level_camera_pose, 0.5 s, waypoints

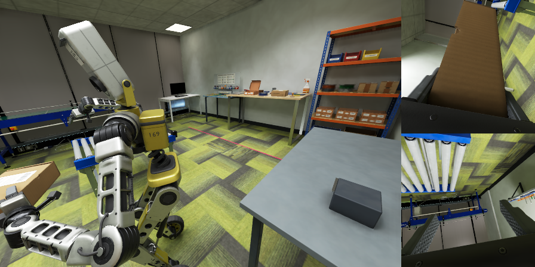R -862 223 968, -74 58 35, -43 0 -90, 100. L -681 368 394, -81 0 59, 0 100 0, 80. Base. Camera 1282, -2 36 93, 100 6 0
R285556492426558535457500410100 L330592349419500559500600500080 B500500500

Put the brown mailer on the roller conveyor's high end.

L330591349419499559499600501070 B614482317
